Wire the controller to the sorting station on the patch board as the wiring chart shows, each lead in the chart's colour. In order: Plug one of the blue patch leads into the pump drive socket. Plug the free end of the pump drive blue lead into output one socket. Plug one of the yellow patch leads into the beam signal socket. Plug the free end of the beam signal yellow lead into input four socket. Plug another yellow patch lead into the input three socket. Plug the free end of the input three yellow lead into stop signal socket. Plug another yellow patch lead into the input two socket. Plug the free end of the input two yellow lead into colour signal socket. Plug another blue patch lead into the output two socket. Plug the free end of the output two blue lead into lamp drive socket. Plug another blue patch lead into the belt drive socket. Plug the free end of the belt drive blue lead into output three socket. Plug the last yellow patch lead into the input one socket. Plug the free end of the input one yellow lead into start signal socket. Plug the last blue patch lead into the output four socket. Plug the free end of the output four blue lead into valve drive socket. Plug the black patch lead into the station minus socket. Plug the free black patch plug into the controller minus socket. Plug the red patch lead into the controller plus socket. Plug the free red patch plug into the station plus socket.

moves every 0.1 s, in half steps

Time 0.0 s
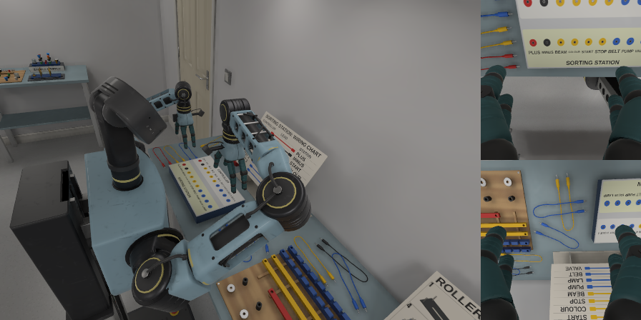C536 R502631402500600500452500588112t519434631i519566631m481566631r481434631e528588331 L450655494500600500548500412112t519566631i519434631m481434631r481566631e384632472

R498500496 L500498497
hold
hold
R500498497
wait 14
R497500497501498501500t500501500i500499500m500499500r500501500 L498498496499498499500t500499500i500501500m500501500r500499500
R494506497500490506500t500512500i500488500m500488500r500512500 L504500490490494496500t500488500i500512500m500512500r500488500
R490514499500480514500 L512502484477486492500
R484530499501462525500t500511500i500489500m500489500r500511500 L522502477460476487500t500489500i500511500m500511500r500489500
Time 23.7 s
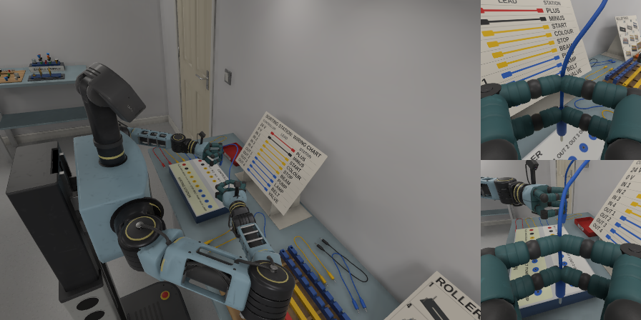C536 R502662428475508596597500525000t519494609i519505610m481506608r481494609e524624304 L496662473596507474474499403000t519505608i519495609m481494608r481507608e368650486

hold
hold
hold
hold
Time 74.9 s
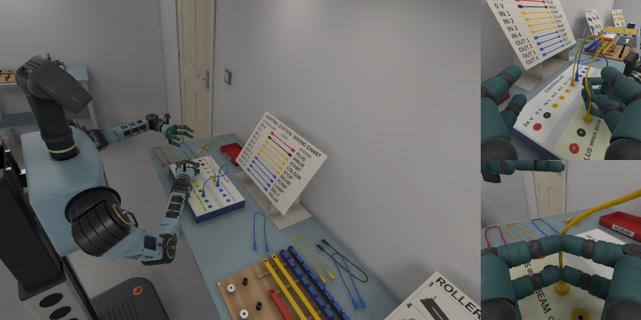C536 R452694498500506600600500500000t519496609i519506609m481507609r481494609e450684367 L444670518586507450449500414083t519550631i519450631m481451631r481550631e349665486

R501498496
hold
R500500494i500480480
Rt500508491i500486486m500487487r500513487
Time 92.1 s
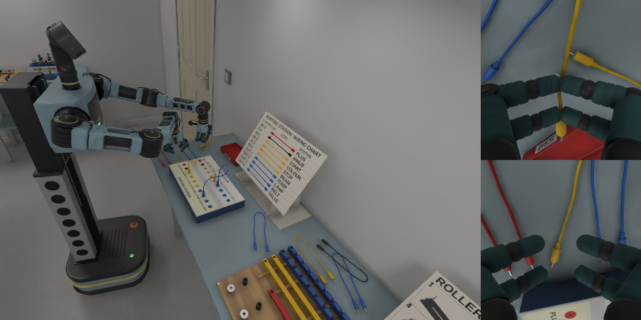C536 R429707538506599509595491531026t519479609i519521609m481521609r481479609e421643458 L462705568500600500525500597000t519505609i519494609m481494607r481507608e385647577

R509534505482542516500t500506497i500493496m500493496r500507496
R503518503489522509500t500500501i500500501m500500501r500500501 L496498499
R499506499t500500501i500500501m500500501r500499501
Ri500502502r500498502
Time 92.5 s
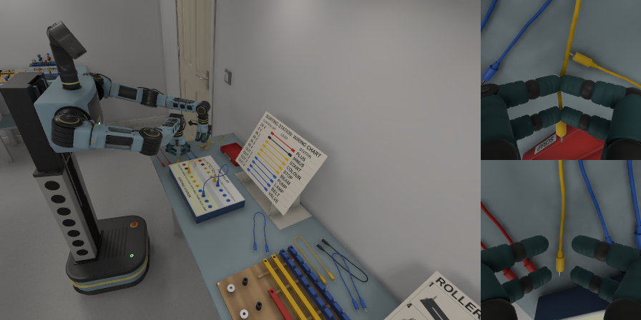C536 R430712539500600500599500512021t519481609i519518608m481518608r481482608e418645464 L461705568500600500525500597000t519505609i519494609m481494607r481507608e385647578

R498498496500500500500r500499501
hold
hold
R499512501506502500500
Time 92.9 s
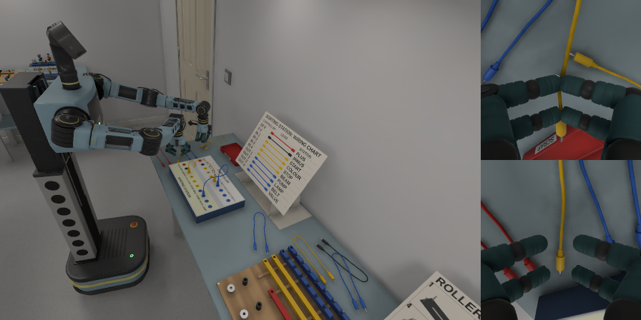C536 R430712539500600500599500512022t519481609i519519609m481519609r481481609e418645464 L461705568500600500525500597000t519505609i519494609m481494607r481507608e385647578

R499524501511504500500
R497536500511504500500
R497538500
R500532500e495510506
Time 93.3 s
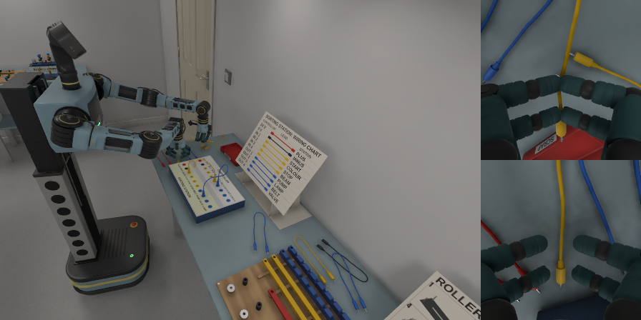C536 R430717540500600505599500510022t519481609i519519609m481519609r481481609e417648462 L461705568500600500525500597000t519505609i519494609m481494607r481507608e385647578

R499524499t500505500i500495500m500495500r500505500
R499514499
R499508499t500505500i500495500m500495500
R499504499t500505500i500495500m500495500r500505500
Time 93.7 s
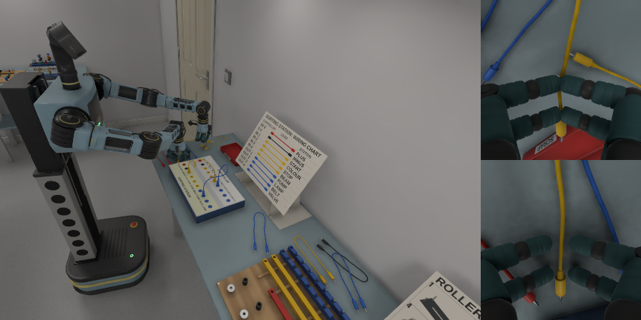C536 R430721540500600505599500510013t519485609i519514609m481514609r481485609e417649463 L461705568500600500525500597000t519505609i519494609m481494607r481507608e385647578

Rt500505500i500495500m500495500r500505500
Rt500505499i500495500m500495500r500505500
Rt500505499i500495500m500495500r500505500
Rt500505500i500495500m500495500r500505500
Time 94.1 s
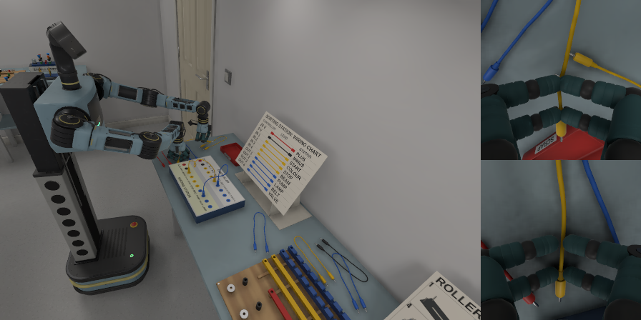C536 R430721540500600505599499510002t519491609i519509609m481509609r481490609e417649463 L461705568500600500525500597000t519505609i519494609m481494607r481507608e385647578

Rt500505500i500495500m500501500r500499500
Rt500505500i500495500m500501500r500499500
Rt500505500i500494500
Rt500506499i500494499
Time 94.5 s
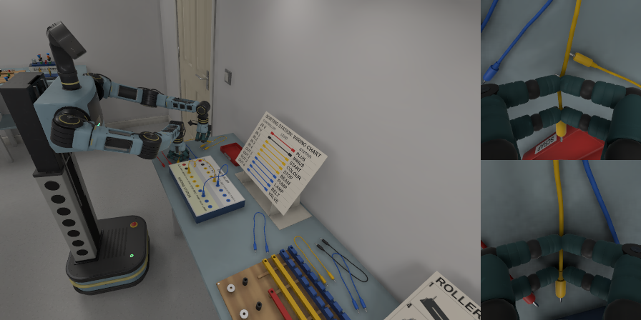C536 R430721540500600505599499510000t519495611i519507611m481509609r481490609e417649463 L461705568500600500525500597000t519505609i519494609m481494607r481507608e385647578

Rt500504497i500494495m500496498r500504498
R499496499t500509491i500486487m500487491r500513491
R499492499t500514485i500479478m500481483r500519483
R499484499i500478477m500481482r500519482
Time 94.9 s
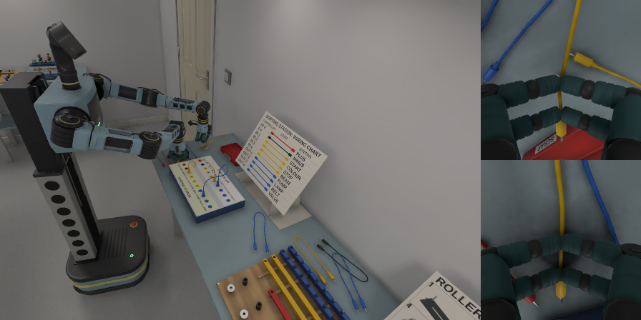C536 R430720540500600506599500510000t519496610i519506611m481506607r481493607e417649463 L461705568500600500525500597000t519505609i519494609m481494607r481507608e385647578

R497480497i500480480m500484486r500516486
R497476497i500479479m500484485r500516485
R497474497i500479478m500483484r500517484
R500480497t500514486m500483483
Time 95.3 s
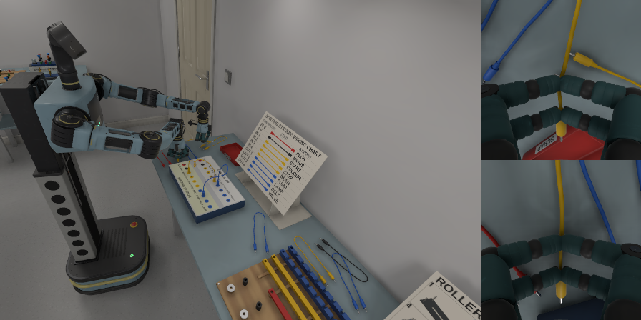C536 R430717540500600506599499510000t519496610i519506610m481506608r481493608e418647462 L461705568500600500525500597000t519505609i519494609m481494607r481507608e385647578

Ri500478477r500517483
hold
hold
R499488499 L487490499493490499500
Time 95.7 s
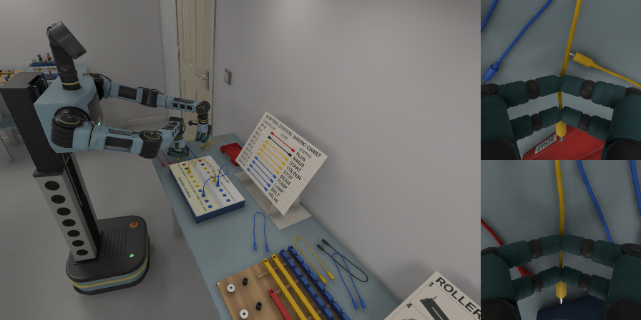C536 R430716540500600506599500510000t519496610i519506610m481506608r481493608e418647462 L461705568500600500525500597000t519505609i519494609m481494607r481507608e385647578

R499476499 L476480502484478499500
R499458499 L459468508472460498500
R497444500 L452458513460444501500t500492493i500512490m500510492r500490492
R501426501503502500500 L451452520451432503500t500491492i500514488m500512490r500488490
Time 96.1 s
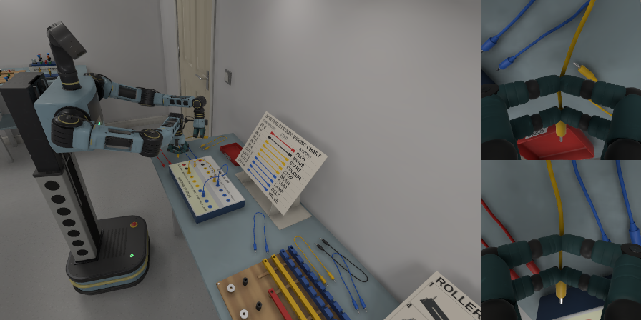C536 R430708540500600506599499510000t519496610i519506610m481506608r481493608e419644461 L455699569503598483499517599000t519505609i519494609m481494607r481507608e379651587

R507414501504508498500e513460493 L458450524446426507500t500489491i500515486m500513488r500487488e441520560
R513406501508516494500e515456487 L467452529444422510500t500488489i500517484m500515486r500485486
R517404502512526490500e515456481 L475452529444422513500t500487488i500518482m500516484r500484484
R521402504521534487500 L481454532444422516500i500519481m500517483r500483483
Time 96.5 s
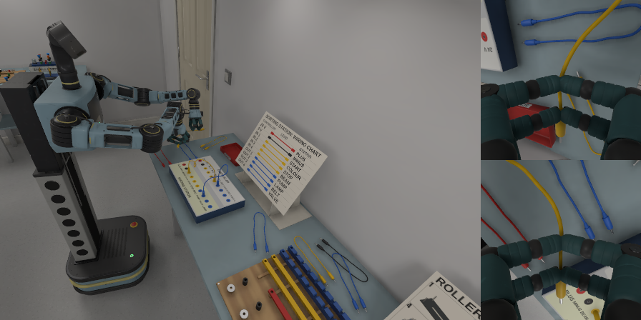C536 R433691541506599512600495499000t519496610i519506610m481506608r481493608e422637458 L450691574513588455455546577000t519505609i519494608m481494607r481506607e368654597

R527402503525540485500 L485456533443422520500
R528402505529542486500 L493458534441424522500
R530404506532544486500 L497460535440426523500
R530406506535542486500 L498460537438426524500
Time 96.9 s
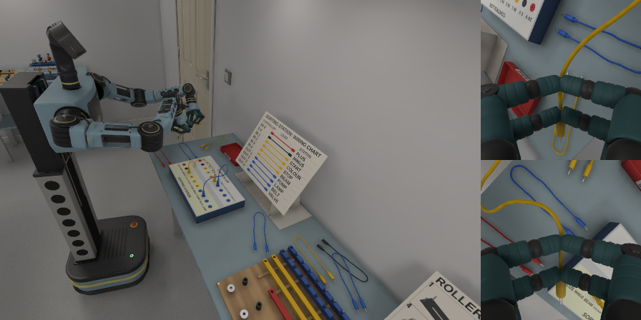C536 R439674542519595526595489472000t519496610i519506610m481506608r481493608e424632453 L449683580528572436422556529000t519505609i519494609m481494607r481506607e360658601

R530406506536542488500e508472471 L498460537437428526500
R530406506538538489500 L498458540436430527500
R530406506537536490500 L500456541436434527500
R528410505534530493500 L501452542433436527500
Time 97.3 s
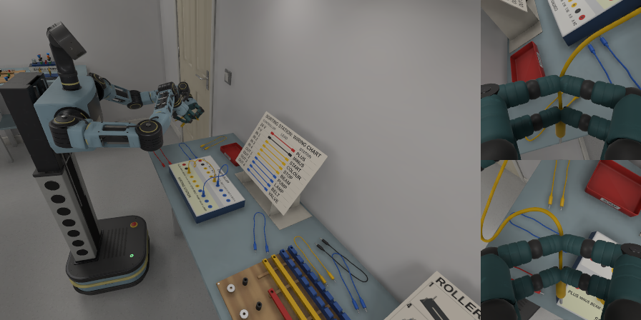C536 R444659544531586539586491450000t519496610i519506610m481506608r481493608e425627447 L450676586545554429413545480000t519505609i519494609m481494607r481506607e353662603

R526416505530526495500 L501450545431438526500e462512505
R523428505525518496500 L500446547433444525500
R519438504520514497500 L500444547437452523500
R514456502513508498500 L501452540451464517500
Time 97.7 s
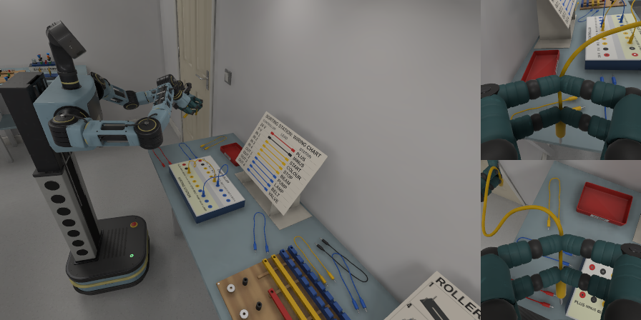C536 R449645546540578549578499438000t519496610i519506610m481506608r481493608e426624446 L450666596564532430425510435000t519504608i519494608m481494607r481506607e346664605

R510468501507506498500 L502462530465476511500
R504482498 L500476517
L499490507493494502500t500488489i500518483m500516485r500484485
R498496496501500499500 Lt500490492i500514487m500513489r500488489
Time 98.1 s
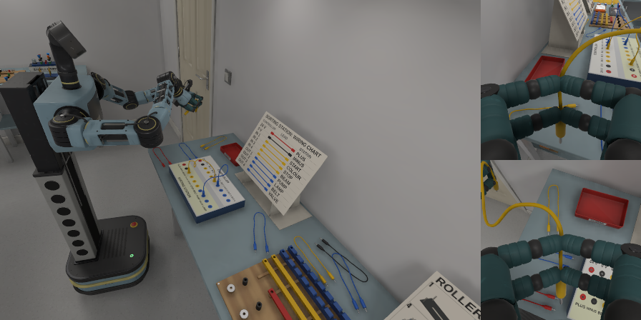C536 R450642546541577549577500436000t519496610i519506610m481506608r481493608e426623446 L451662599569526432430500429000t519504608i519494609m481494608r481506607e345664605

Lt500493494i500511491m500509493r500491493
L498498496t500493495i500510492m500508494r500492494
hold
Lt500493495i500510492
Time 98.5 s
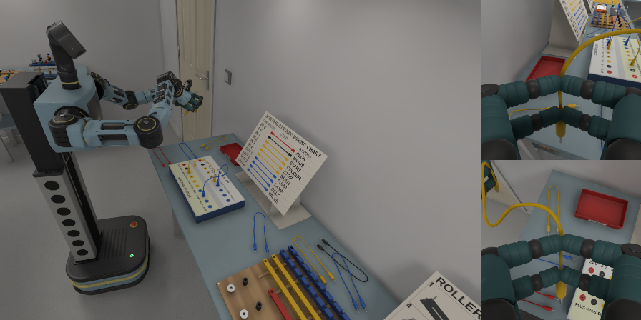C536 R450642546541577550577500437000t519496610i519506610m481506608r481493608e426623446 L451662599569526433430500428000t519505609i519493609m481493608r481507608e344664605

L498498496
L498498493
hold
hold
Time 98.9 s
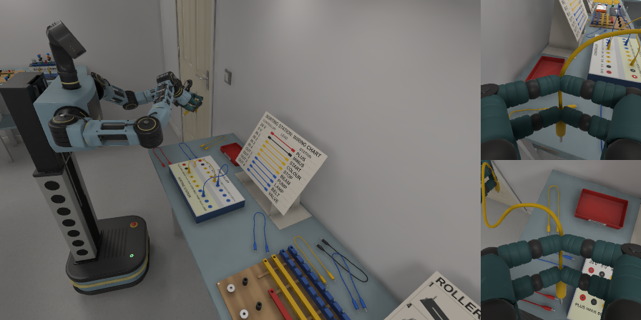C536 R450642546541577550577500437000t519496610i519506610m481506608r481493608e426623446 L451662598569526433430500428000t519505609i519493609m481493608r481507608e344664605

hold
B500499499
B498495491
B494487477
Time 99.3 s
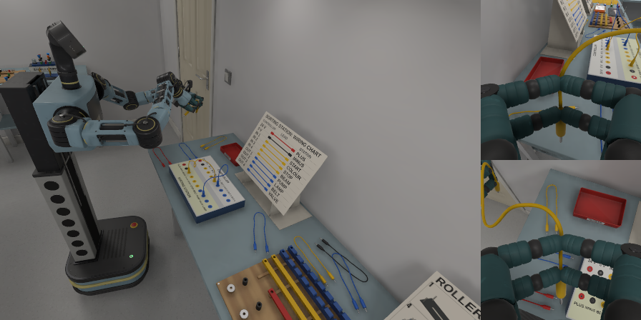C536 R451642543542577549576500435000t519496610i519506610m481506608r481493608e425623444 L453662596568526431429500430000t519505609i519493609m481493608r481507608e345664604

B490477460
B487469447
R498498487 B484463436
B482460431
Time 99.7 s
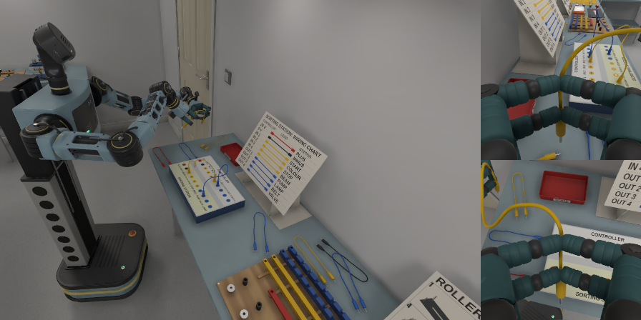C536 R455642506549577541564500424000t519496610i519506610m481506608r481493608e415623416 L466662557556526421418500442000t519505609i519493609m481493608r481507608e359664587

B482460430
B483462434
B485467441
B488474453
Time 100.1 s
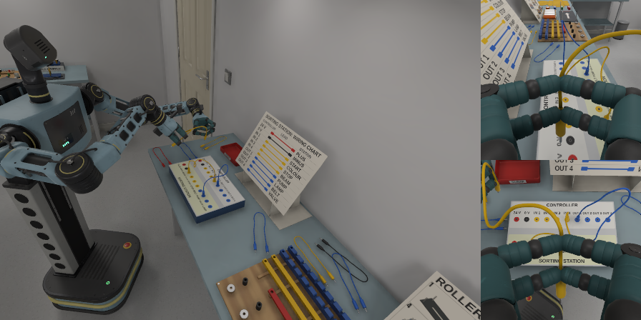C536 R452642465556576532549500413000t519496610i519506610m481506608r481493608e396623384 L472662514540526412409500458000t519505609i519493609m481493608r481507608e374664561

B493482469
B497492486
hold
hold
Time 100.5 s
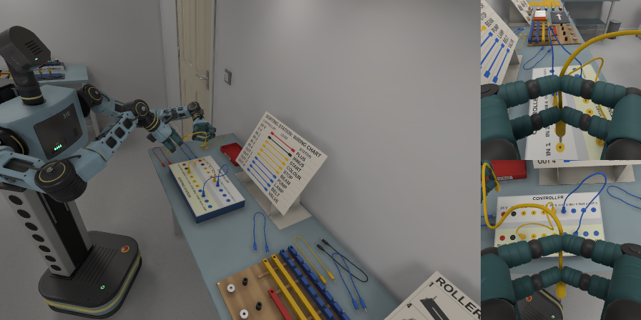C536 R451642457557577530546500411000t519496610i519506610m481506608r481493608e389623375 L473662505537526411408500462000t519505609i519493609m481493608r481507608e378664553

hold
hold
hold
hold
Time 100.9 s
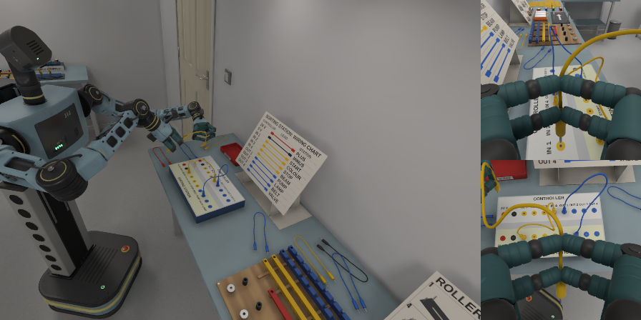C536 R451642457557576530546500411000t519496610i519506610m481506608r481493608e389623375 L473662505537526411408500462000t519505609i519494609m481493608r481507608e377664553

hold
L499498501
hold
hold
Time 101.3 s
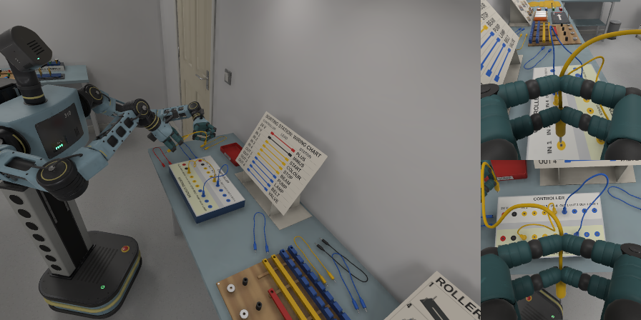C536 R451642458557577529546500411000t519496610i519506610m481506608r481493608e389623375 L473662506537526411408500462000t519505609i519494609m481493608r481507608e377664553

hold
hold
hold
R499500507501498499500 L500486514
R500502514506494497500 L502472532499498499500
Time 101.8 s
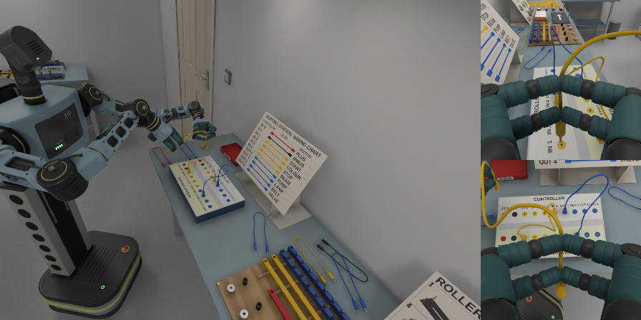C536 R451642458557576530547500411000t519496610i519506610m481506608r481493608e389623375 L473661507537526411408500462000t519505609i519494609m481493608r481507608e378664553

R502504524510490493500 L509448561497496497500
R504506531515486490500 L512434580494496497500
R504512539521482484500 L517434590493494496500
R507522542528478479500 L516452579489492495500
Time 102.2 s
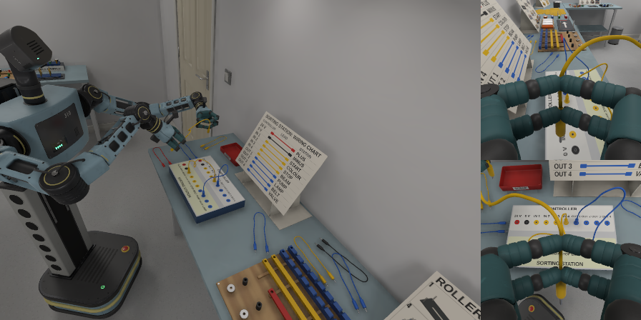C536 R453643465559569542554505416000t519496610i519506610m481506608r481493608e389627375 L476651521540522411409500459000t519505609i519494609m481493608r481507608e380658556

R505538538535478472500 L509508522489492495500t500492494i500512490m500510492r500490492
R505554527540480466500 L499564460489492495500t500490492i500514488m500512490r500488490
R500566511543488461500 L492604415489492495500t500489491i500516486m500514488r500486488
R498572496541496456500 L489614401489490495500t500492494i500512490m500511492r500490492
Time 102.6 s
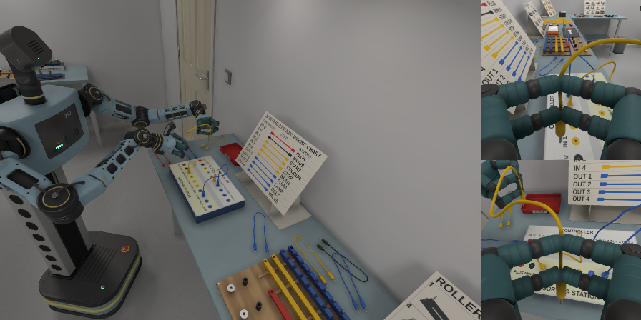C536 R454652470565544561564511424000t519496610i519506610m481506608r481493608e385642370 L477661515545514412411500455000t519505609i519494609m481493608r481507608e378664553

R492576485535506454500 L490618400490490493500t500493495i500510492m500508494r500492494
R489578479528514455500 L493614403491492495500
R488576478519522460500e410636522 L509598406493494496500
R491570478510526466500 L524576410t500492494i500512491m500509493r500491493
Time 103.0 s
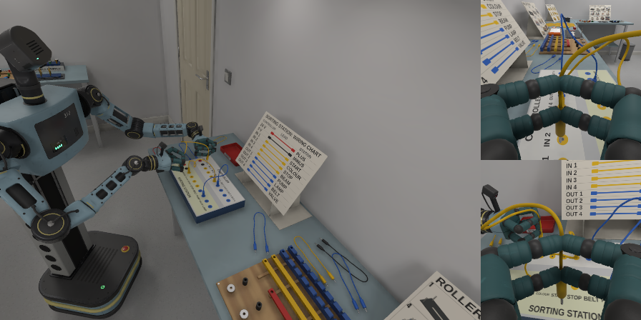C536 R454664467576519562561509421000t519496610i519506610m481506608r481494608e372665369 L477679500549508413413500451000t519505609i519493609m481493608r481507608e373676543

R492560479502524474500 L534548420499498499500t500491493i500513489m500511491r500489491
R495550482499520480500 L532526431t500490492i500515487m500513489r500487489
R494538486498514487500 L527510445t500489490i500517485m500515487r500485487
R495526490497510492500 L520504458t500488488i500518482m500516484r500484484
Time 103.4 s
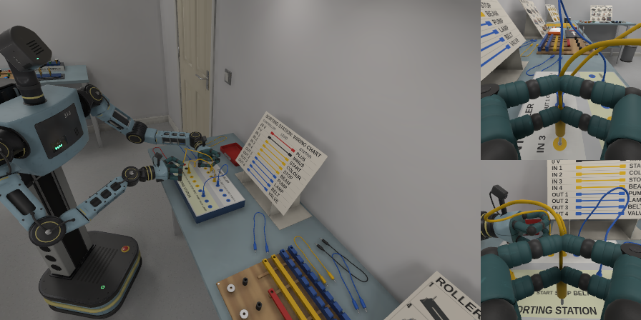C536 R453674464585508551551501414000t519496610i519506610m481506608r481494608e360679375 L483686486549507413413500451000t519505609i519494609m481493608r481507608e379676533

R496514493498506496500 L512500476t500486487i500520480m500518482r500482482
Lt500487488i500518482m500517484r500484484
Lt500490491i500515487m500513488r500487488
Lt500492494i500511491m500510492r500491492
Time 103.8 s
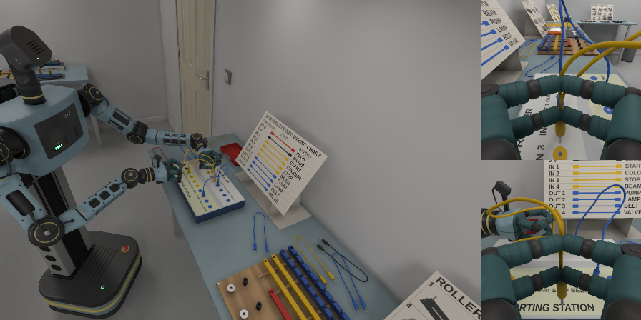C536 R453675463586507550550500413000t519496610i519506610m481506608r481494608e358681376 L484686484550507413413500450000t519505609i519494609m481493608r481507608e380676531

Lt500493494i500510492m500508493r500492493
hold
R499498499
L497498500
L499498501
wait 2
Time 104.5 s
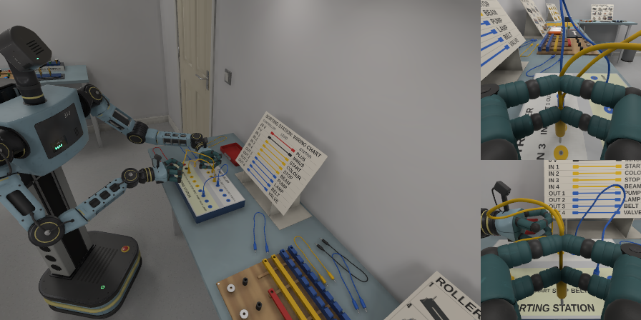C536 R453675463586507550550500413000t519496610i519506610m481506608r481494608e358681377 L485686485550507413413500450000t519505609i519494609m481493608r481507608e381676532

hold
L493508504
L489516509
L490520507
L497516500
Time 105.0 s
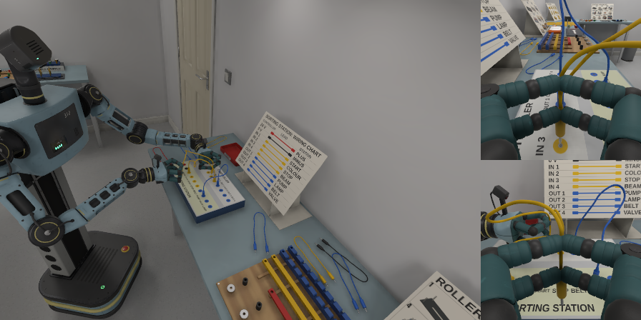C536 R453675463586507550550500413000t519496610i519506610m481506608r481494608e358681377 L484688486550507413413500450000t519505609i519494609m481493608r481507608e380676532

L500514494t500493495r500492494
L501512493
L498510496
L496506502
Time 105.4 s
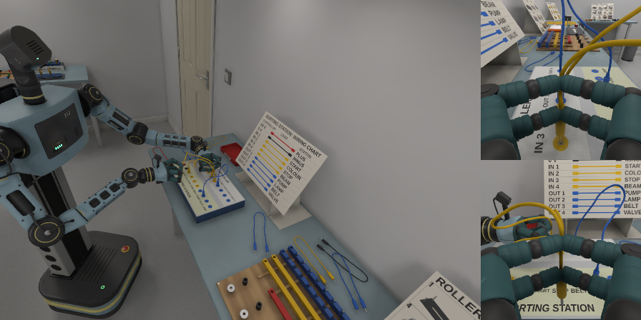C536 R453675463586507550550500413000t519496610i519506610m481506608r481494608e358681377 L484691485550507413413500450000t519505609i519494609m481493608r481507608e381676530

L492504509
L489504512
L489508512t500491493i500513490m500511491r500490492
L492514509t500490492i500514488m500513490r500488490
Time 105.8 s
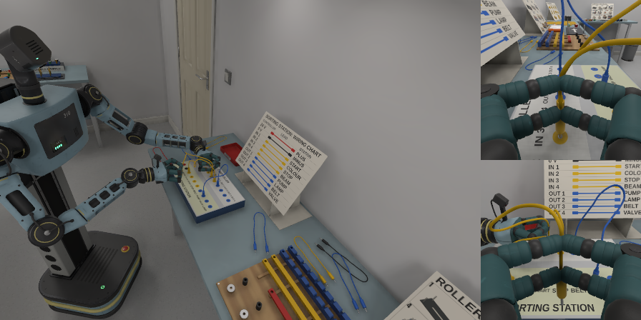C536 R453675463586507550550500413000t519496610i519506610m481506608r481494608e358681377 L483692487550507413413500450000t519505609i519494609m481493608r481507608e380676531

L495520506t500489490i500516485m500514487r500486487
L497524503t500488489i500518483m500516485r500484485
L496524502t500487487i500519481m500518482r500483482
L497526500t500486487i500520480m500518481r500482481
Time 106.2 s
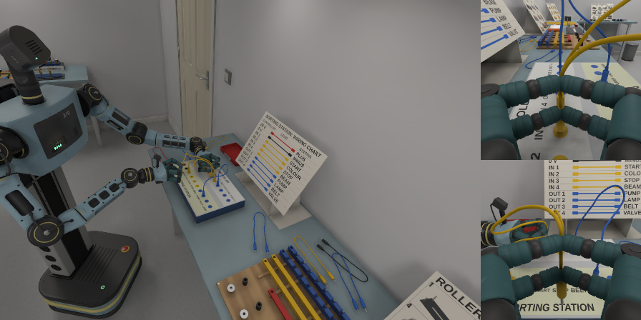C536 R453675463586507550550500413000t519496610i519506610m481506608r481494608e358681377 L482694488550507413413501450000t519504609i519494609m481493609r481507608e380676531

L499522501
hold
hold
hold
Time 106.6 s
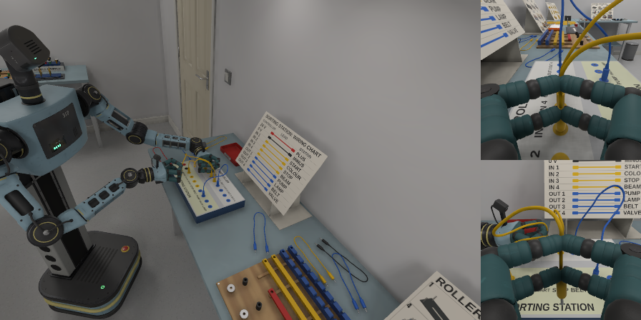C536 R453675463586507550550500413000t519496610i519506610m481506608r481494608e358680377 L483694488550507413413501450000t519504609i519494609m481493609r481507608e381676530

L497512500
L497506500
L497500500e496500510
L497496500
